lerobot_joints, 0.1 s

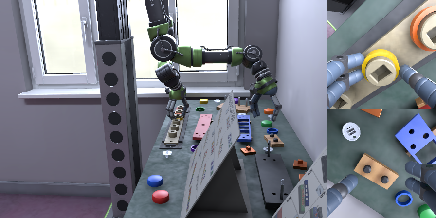R joints -3 3 85 -32 -62 -126, 533 -248 126, 0 0 -100, -74 68 0, 60, tips 0 -39 145, 12 38 147, -12 38 146. L joints -82 -15 88 -30 -97 -50, 161 13 35, -2 -2 -100, 71 70 -2, 43, tips 0 30 145, 12 -30 146, -12 -30 147. Torso joints 767. Base. Camera 333 -1551 557, -15 94 -29, 99 14 -5
{"right_j1.pos": -3.0, "right_j2.pos": 3.4, "right_j3.pos": 84.9, "right_j4.pos": -31.6, "right_j5.pos": -61.9, "right_j6.pos": -125.8, "right_grip.pos": 48, "right_thumb_x.pos": 0.0, "right_thumb_y.pos": -39.3, "right_thumb_z.pos": 145.1, "right_index_x.pos": 11.5, "right_index_y.pos": 37.7, "right_index_z.pos": 146.6, "right_middle_x.pos": -11.5, "right_middle_y.pos": 37.9, "right_middle_z.pos": 146.5, "left_j1.pos": -82.2, "left_j2.pos": -14.9, "left_j3.pos": 87.8, "left_j4.pos": -30.1, "left_j5.pos": -97.5, "left_j6.pos": -50.4, "left_grip.pos": 34, "left_thumb_x.pos": 0.0, "left_thumb_y.pos": 30.1, "left_thumb_z.pos": 145.4, "left_index_x.pos": 11.5, "left_index_y.pos": -30.1, "left_index_z.pos": 146.4, "left_middle_x.pos": -11.5, "left_middle_y.pos": -29.6, "left_middle_z.pos": 146.5, "t1.pos": 767.3, "forward.pos": 0.0, "left.pos": 0.0, "turn_left.pos": 0.0}

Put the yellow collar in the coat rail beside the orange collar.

{"right_j1.pos": -7.6, "right_j2.pos": 5.9, "right_j3.pos": 82.3, "right_j4.pos": -31.1, "right_j5.pos": -61.3, "right_j6.pos": -126.9, "right_grip.pos": 48, "right_thumb_x.pos": 0.0, "right_thumb_y.pos": -39.5, "right_thumb_z.pos": 145.2, "right_index_x.pos": 11.5, "right_index_y.pos": 38.5, "right_index_z.pos": 146.6, "right_middle_x.pos": -11.5, "right_middle_y.pos": 38.8, "right_middle_z.pos": 146.5, "left_j1.pos": -82.2, "left_j2.pos": -15.5, "left_j3.pos": 89.7, "left_j4.pos": -30.1, "left_j5.pos": -98.5, "left_j6.pos": -51.1, "left_grip.pos": 41, "left_thumb_x.pos": 0.0, "left_thumb_y.pos": 37.5, "left_thumb_z.pos": 145.4, "left_index_x.pos": 11.5, "left_index_y.pos": -36.6, "left_index_z.pos": 146.4, "left_middle_x.pos": -11.5, "left_middle_y.pos": -35.6, "left_middle_z.pos": 146.5, "t1.pos": 767.3, "forward.pos": 0.0, "left.pos": 0.0, "turn_left.pos": 0.0}
